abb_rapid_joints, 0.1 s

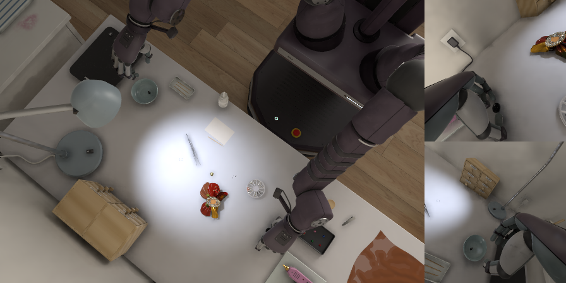R joints 57 11 37 110 -28 20 -2, 550 -481 147, 0 1 -100, 100 -8 0, 40, tips 15 14 140, 21 70 141, 4 69 140, -12 70 136, -28 73 121. L joints -35 54 -36 102 -33 -4 45, 700 130 -4, 0 0 -100, -100 4 0, 16, tips 16 -19 121, 16 -65 123, 6 -35 80, -9 -32 70, -22 -32 63. Torso joints 405. Camera 735 -71 1034, -15 -11 -98, -61 79 0
T_ROB_R: MoveAbsJ [56.9,10.9,36.9,109.9,-28.4,20.4,-2.0], vmax, fine, tool0;
T_ROB_R: g_MoveTo 39.9;
T_ROB_R: Set_thumb [14.6,14.4,139.6];
T_ROB_R: Set_index [21.3,69.5,140.7];
T_ROB_R: Set_middle [4.4,69.1,140.4];
T_ROB_R: Set_ring [-12.4,70.2,135.9];
T_ROB_R: Set_little [-27.7,72.5,120.7];
T_ROB_L: MoveAbsJ [-35.4,54.3,-36.0,102.2,-33.1,-3.6,45.0], vmax, fine, tool0;
T_ROB_L: g_MoveTo 15.8;
T_ROB_L: Set_thumb [15.7,-19.0,121.4];
T_ROB_L: Set_index [15.6,-64.7,122.7];
T_ROB_L: Set_middle [6.4,-35.0,80.4];
T_ROB_L: Set_ring [-8.8,-32.3,69.9];
T_ROB_L: Set_little [-22.3,-31.7,63.0];
Set_torso [404.8];

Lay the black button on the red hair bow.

T_ROB_R: g_MoveTo 40.2;
T_ROB_R: Set_thumb [14.7,14.1,139.6];
T_ROB_R: Set_index [21.3,69.9,140.7];
T_ROB_R: Set_middle [4.4,69.2,140.3];
T_ROB_R: Set_ring [-12.4,69.9,135.8];
T_ROB_R: Set_little [-27.7,72.3,120.7];
T_ROB_L: MoveAbsJ [-35.3,54.3,-36.0,102.2,-33.1,-3.5,45.0], vmax, fine, tool0;
T_ROB_L: g_MoveTo 8.9;
T_ROB_L: Set_thumb [15.7,-24.0,121.4];
T_ROB_L: Set_index [15.6,-59.7,122.7];
T_ROB_L: Set_middle [6.6,-35.1,80.8];
T_ROB_L: Set_ring [-8.8,-32.3,69.3];
T_ROB_L: Set_little [-22.3,-31.6,63.1];
